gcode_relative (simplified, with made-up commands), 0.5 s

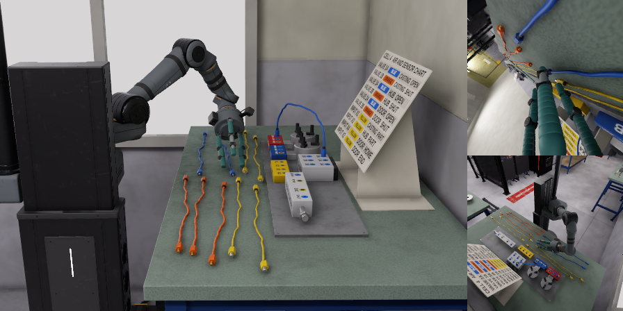R 189 -427 901, -88 -7 -47, 46 3 -89, 52. Base. Camera -1540 -414 1444, 96 -1 -29, -1 -100 -1

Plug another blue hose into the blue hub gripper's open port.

G91 G1 X-9.9 Y-1.1 Z-11.7 A0.0 B0.0 C2.0 S27.5
